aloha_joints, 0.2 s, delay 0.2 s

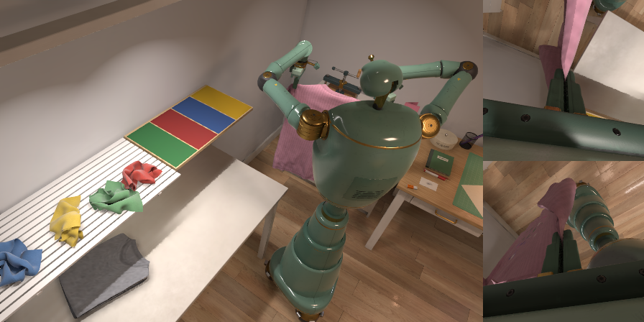R joints 136 45 -123 133 139 -85 159, 304 -184 1325, 1 0 -100, -86 -50 0, 3. L joints 94 33 -79 82 138 -129 -22, 505 193 1330, 0 0 -100, -88 47 0, 3. Torso joints 571. Base. Camera -1032 667 2302, 70 -11 -70, -7 -99 8
[1.639, 0.577, -1.381, 1.439, 2.402, -2.259, -0.376, 0.02, 2.382, 0.778, -2.149, 2.313, 2.434, -1.487, 2.775, 0.02, 0.571, 0.000, 0.000, 0.000]

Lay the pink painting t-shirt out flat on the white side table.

[1.673, 0.587, -1.405, 1.455, 2.418, -2.247, -0.375, 0.00, 2.414, 0.778, -2.152, 2.319, 2.454, -1.489, 2.774, 0.03, 0.527, 0.000, 0.000, 0.000]
